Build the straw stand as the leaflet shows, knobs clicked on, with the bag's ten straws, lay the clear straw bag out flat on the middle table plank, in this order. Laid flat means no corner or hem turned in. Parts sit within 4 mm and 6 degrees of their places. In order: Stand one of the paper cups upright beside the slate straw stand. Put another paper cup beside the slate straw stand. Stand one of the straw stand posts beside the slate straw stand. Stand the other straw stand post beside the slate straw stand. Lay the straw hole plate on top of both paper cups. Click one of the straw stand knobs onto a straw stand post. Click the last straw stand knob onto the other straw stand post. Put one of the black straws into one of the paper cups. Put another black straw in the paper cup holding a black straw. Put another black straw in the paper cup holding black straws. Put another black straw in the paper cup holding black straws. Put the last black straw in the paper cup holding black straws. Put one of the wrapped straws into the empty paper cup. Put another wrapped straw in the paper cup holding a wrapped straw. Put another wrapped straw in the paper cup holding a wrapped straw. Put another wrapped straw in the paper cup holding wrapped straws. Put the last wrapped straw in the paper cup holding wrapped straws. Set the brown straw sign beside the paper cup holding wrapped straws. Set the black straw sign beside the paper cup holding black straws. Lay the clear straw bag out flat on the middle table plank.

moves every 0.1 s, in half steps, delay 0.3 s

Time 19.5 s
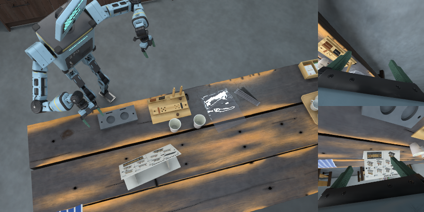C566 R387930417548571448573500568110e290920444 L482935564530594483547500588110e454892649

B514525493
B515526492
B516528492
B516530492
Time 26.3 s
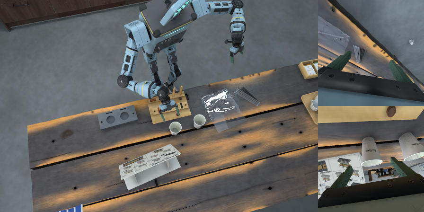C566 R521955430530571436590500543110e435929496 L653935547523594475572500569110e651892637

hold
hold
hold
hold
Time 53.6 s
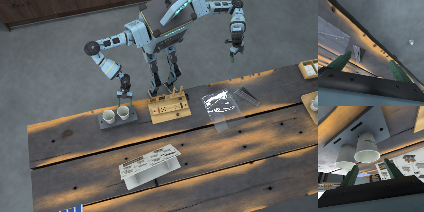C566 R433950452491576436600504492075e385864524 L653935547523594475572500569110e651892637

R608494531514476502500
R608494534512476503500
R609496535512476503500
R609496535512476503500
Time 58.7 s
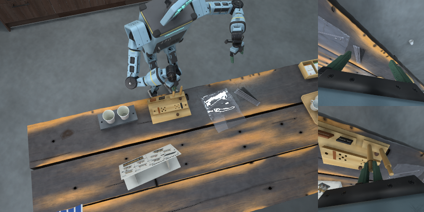C566 R529955489518597481571500570011e449934497 L653935547523594475572500569110e651892637

R462430481500516500500e463412452
R429460480501518502500e420416471
R403484478500518500500e388420494
R393494478502518499500e377438517
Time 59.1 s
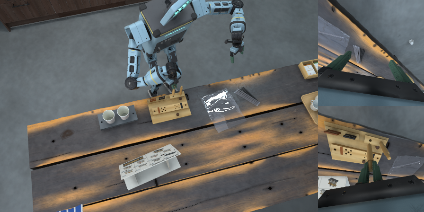C566 R528939486517596479577500563011e450922488 L653935547523594475572500569110e651892637

R392500479503518500500e379456537
R392500479501518502500e383454549
R390500480500516500500
R390502483500516500500
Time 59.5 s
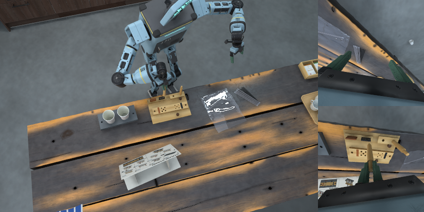C566 R507936481514597478585500552011e428906486 L652935547523594475572500569110e651892637

R390500483500518500500
R390500483501518502500
R391500482501518502500
R390500483500518500500
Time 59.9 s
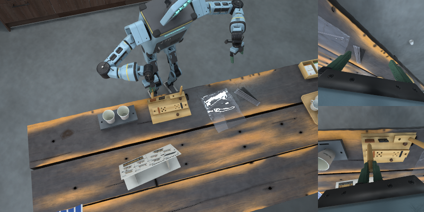C566 R483936477511597476591500541011e403894499 L652935547523594475572501569110e651892637

R390500483500518500500
R390500483498518501500
R388500482498518501500
R387502480500518500500
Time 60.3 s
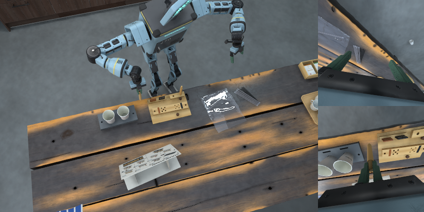C566 R462937474508597476595500530011e387873517 L653935547523594475572501569110e650892637

R390502480500518500500
R393502478500518500500e497472544
R391502475500518500500e497484537
R391504475500518500500
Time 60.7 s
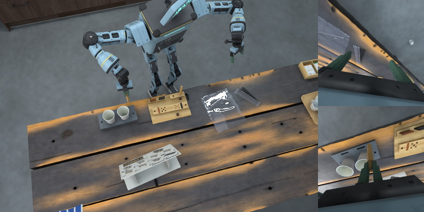C566 R435937469504597475599500516011e383856533 L653935547523594475572501569110e650892637

R391504475498518501500
R392504476500518503500
R393504474501518502500
R396504469500518500500
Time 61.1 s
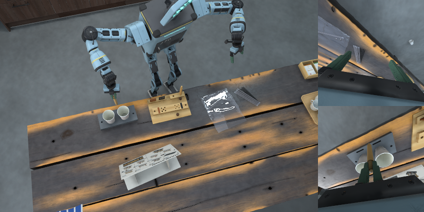C566 R412938464501597474600499503011e383851541 L653935547523594475572500569110e651892637

R413506447498520501500
R436506425498522501500
R472508407501520502500
R501508401501518502500
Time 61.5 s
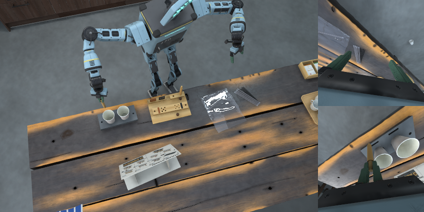C566 R389939457498597475599500489011e382852542 L652935547523594475572501569110e651892637

R513518419498514501500
R512528447498510501500
R507526473
R503520490
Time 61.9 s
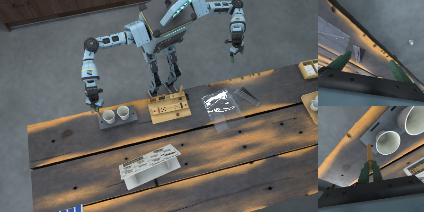C566 R384940440494597476597500476011e384863527 L652935547523594475572500569110e651892637

R502510499
R503506500
hold
hold
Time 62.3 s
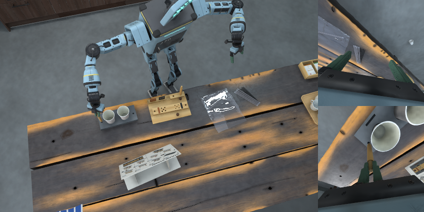C566 R385946433493597475596500472011e386870521 L652935547523594475572500569110e651892637

hold
R500500500
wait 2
R497508500
R497516500
R497520500
R496518501
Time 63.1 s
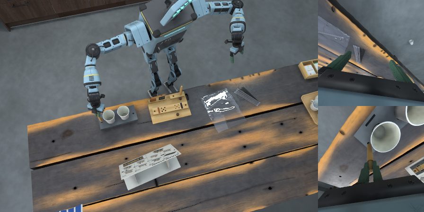C566 R385946433493597475596500472011e386870521 L653935547523594475572500569110e651892637

R498516501
R500514500
R500510500
R500506500
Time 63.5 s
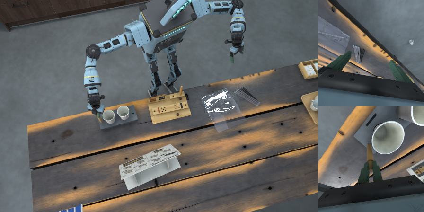C566 R384950433493597475596500472011e386871520 L653935547523594475572500569110e651892637

hold
hold
hold
R500506500
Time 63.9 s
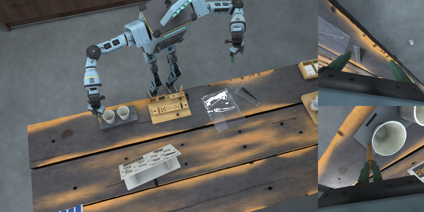C566 R385952433493597475596500472011e386872519 L653935547523594475572500569110e651892637

R500512500
R500512500
R500508500
hold
R500502500
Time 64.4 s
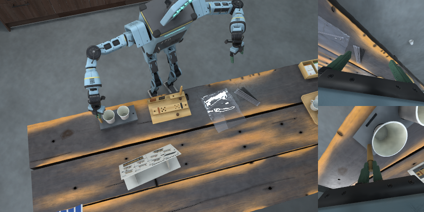C566 R385954433493597475596500472011e386872519 L653935547523594475572500569110e651892637

hold
hold
R500502500500500500519
hold
hold
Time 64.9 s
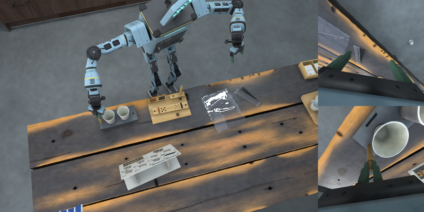C566 R385955433493597475596500472011e387873518 L653935547523594475572500569110e651892637

hold
hold
hold
R500480500500498500500
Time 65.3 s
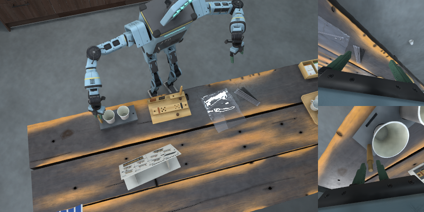C566 R385955433493597475596500472030e387873518 L653935547523594475572500569110e651892637

R500458500500494500500
R500444500500490500500
R506444501500488500510
R523460508500488500500
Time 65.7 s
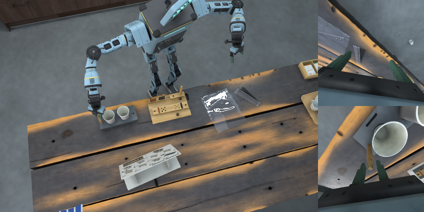C566 R385952433493597475596500473030e386872519 L652935547523594475572500569110e651892637

R546482516500488500500e493490517
R571496528500486500500e493490517
R595498533500482500500e496484515
R605500540502478499500
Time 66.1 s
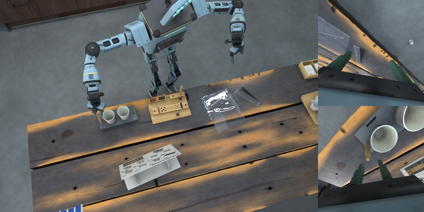C566 R388942434495597475598500482040e385868522 L652935547523594475572500569110e651892637

R607498539502478499500
R606498538500480500500
R607498539500480500500
R607498539502480499500
